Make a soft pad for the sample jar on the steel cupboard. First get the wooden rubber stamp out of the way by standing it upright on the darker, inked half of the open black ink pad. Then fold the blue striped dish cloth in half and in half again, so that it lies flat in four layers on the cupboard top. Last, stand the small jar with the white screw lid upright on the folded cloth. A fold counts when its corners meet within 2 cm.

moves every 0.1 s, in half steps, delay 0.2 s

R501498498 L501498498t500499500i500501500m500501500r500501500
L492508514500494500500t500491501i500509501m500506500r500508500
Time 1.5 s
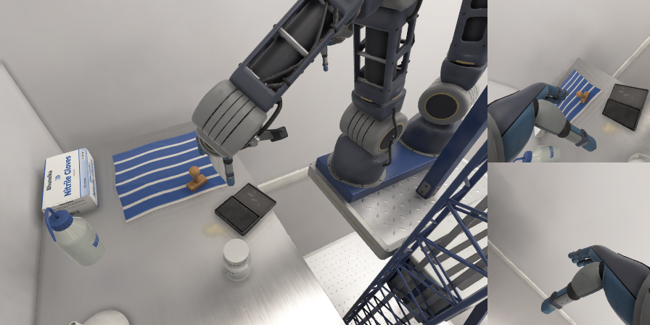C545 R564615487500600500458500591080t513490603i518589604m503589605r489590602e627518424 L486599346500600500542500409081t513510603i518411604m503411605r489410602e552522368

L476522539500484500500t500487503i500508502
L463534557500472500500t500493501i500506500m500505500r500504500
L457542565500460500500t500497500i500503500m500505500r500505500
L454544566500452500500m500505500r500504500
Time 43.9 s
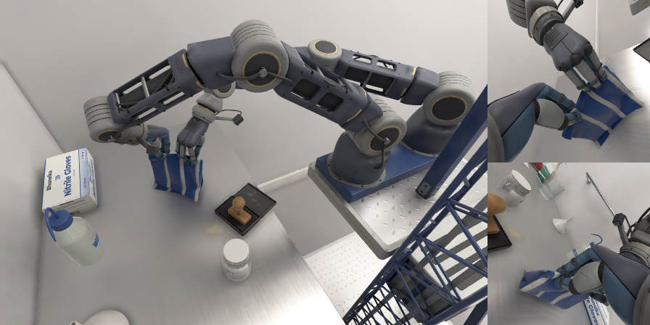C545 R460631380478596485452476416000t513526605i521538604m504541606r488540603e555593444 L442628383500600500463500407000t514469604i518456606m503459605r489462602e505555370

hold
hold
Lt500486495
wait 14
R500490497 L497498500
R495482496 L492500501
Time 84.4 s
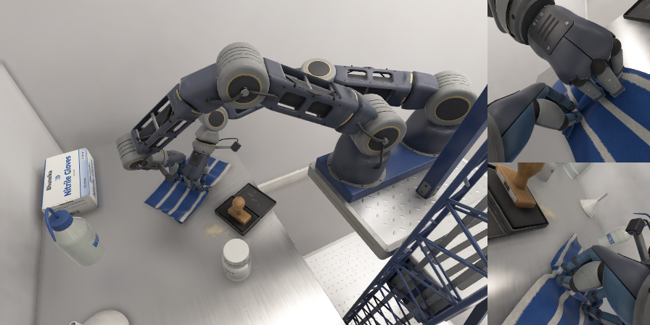C545 R463659380496600501449499414000t512530605i518542606m504543606r489539603e550603433 L446659392500600500454500411000t515470604i517456606m503459605r489462603e498566374

R502472501 L501470498t500486495
R504472498 L500472500
R503482500 L500484500
L503494500
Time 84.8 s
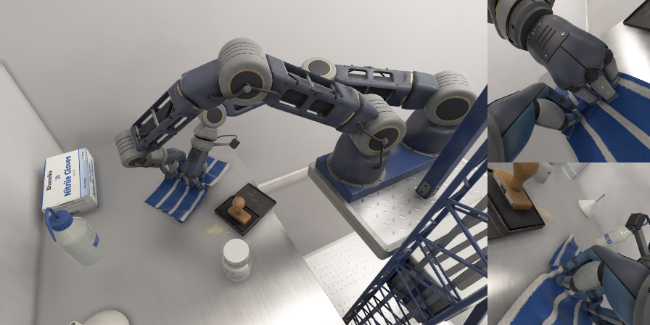C545 R462656381496600501449499414000t512530605i518543605m503544605r490539603e550601432 L446655391500600500454500411000t514469604i516456606m503459605r489462603e499564374

R503498500
hold
hold
hold
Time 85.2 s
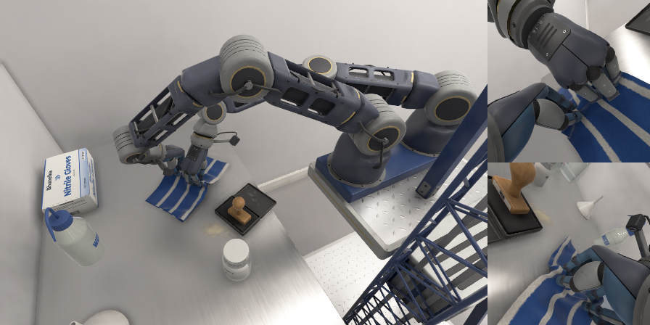C545 R463654381496600501449499414000t512531605i518543605m503544605r490539603e551600432 L446653391500600500454500411000t514469604i516456606m503459605r489462603e500563374

R499476494498502503500 L501476496
R497452488495502506500 L498450489500498500500
R493434482491500513500 L493430480500494500500
R489428477485500521500e508480523 L486426472500490500500
R489426474481502526500e509484532 L483426470500490500500
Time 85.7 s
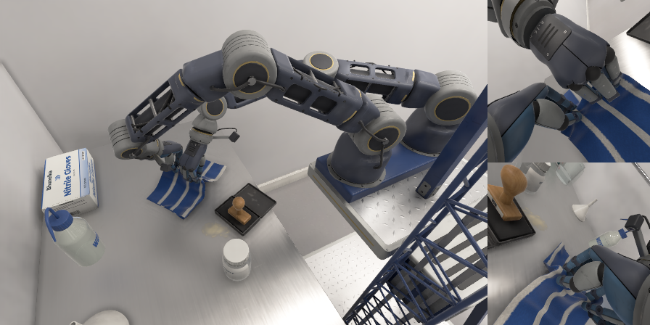C545 R461645379491600498449493414000t512531605i518543606m503544605r490539602e551596433 L445644389500600500455500411000t514469604i516456606m503459605r489462603e502559373

R489428474481502526500e509490529 L483430473500490500500
R489432477483502523500e507486518 L483434475500490500500
R490440480484502518500e506486509 L488440476500492500500
R491448481489502512500e500490497 L494448478
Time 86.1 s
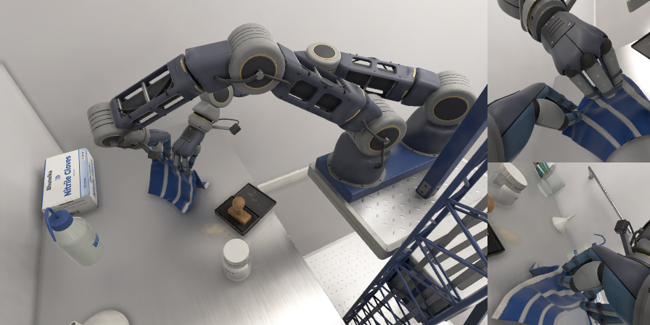C545 R458632374475596486450475417000t512531605i518543606m503544606r490539602e553594438 L441630384500600500462500408000t514469604i516456606m503459605r489462603e504557371

R493458482495500506500 L496458482499498502500
R497476488 L498476489
hold
hold
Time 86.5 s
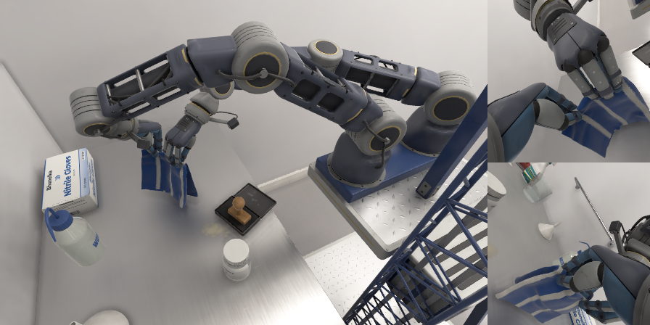C545 R455621370468593480452466419000t512531605i518543606m503544606r490539602e553591437 L439620380500600499464499407000t514469604i516456606m503459605r489462603e505555370

hold
hold
hold
hold
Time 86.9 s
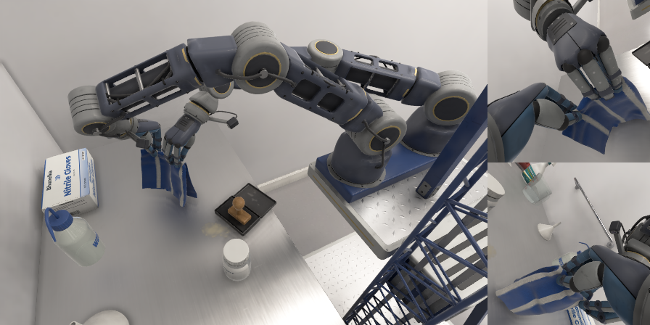C545 R455621370468593480452466419000t512531605i518543606m503544606r490539602e553591437 L439620380500600499464499407000t514469604i516456606m503459605r489462603e505556370

hold
hold
hold
hold
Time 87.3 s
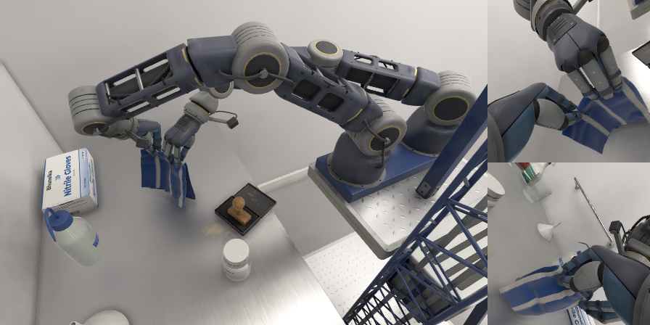C545 R455621370468593480452466419000t512531605i518543606m503544606r490539602e553591437 L439620380500600499464499407000t514469604i516456606m503459605r489462603e505556370

hold
hold
hold
hold
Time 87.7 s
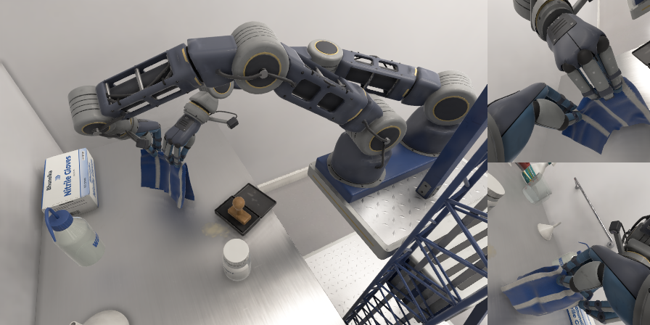C545 R455621370468593480452466419000t512531605i518543606m503544606r490539602e553591437 L439620380500600499464499407000t514469604i516456606m503459605r489462603e505556370

hold
hold
hold
hold
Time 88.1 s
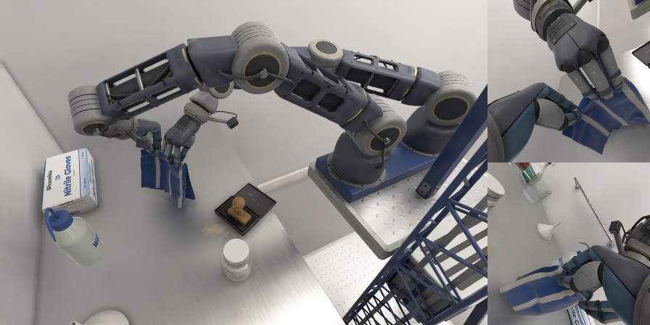C545 R455621370468593480452466419000t512531605i518543606m503544606r490539602e553591437 L439620380500600499464499407000t514469604i516456606m503459605r489462603e505556370

hold
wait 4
R504500501 L504500501503500500500
R512514511498500499500 L511516513506500499500
R518530523497498498500 L518532523508502496500
